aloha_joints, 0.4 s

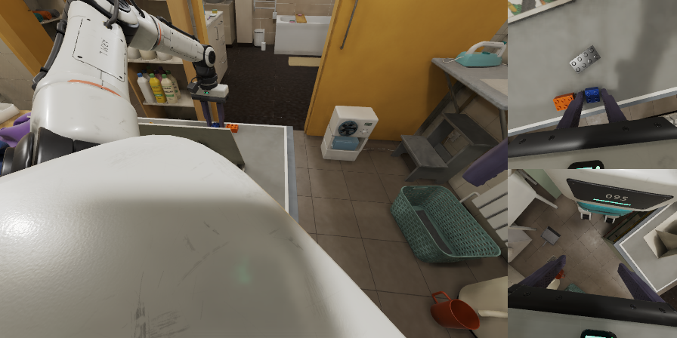R joints 121 14 -66 94 -54 115 -85, 303 -31 392, 0 0 -100, 1 100 0, 128. L joints -40 112 -4 63 130 -61 10, 362 680 31, 0 0 -100, -66 75 0, 44. Torso joints 403. Base. Head 54 49. Camera 115 64 490, 38 54 -75, 81 -58 0
[-0.697, 1.948, -0.064, 1.093, 2.274, -1.071, 0.179, 0.35, 2.108, 0.246, -1.153, 1.635, -0.950, 2.011, -1.487, 1.00, 0.403, 0.000, 0.000, 0.000, 0.951, 0.851]

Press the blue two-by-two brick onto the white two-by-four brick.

[-0.709, 1.948, -0.055, 1.086, 2.277, -1.070, 0.176, 0.03, 2.108, 0.246, -1.153, 1.635, -0.950, 2.011, -1.487, 1.00, 0.403, 0.000, 0.000, 0.000, 0.948, 0.851]
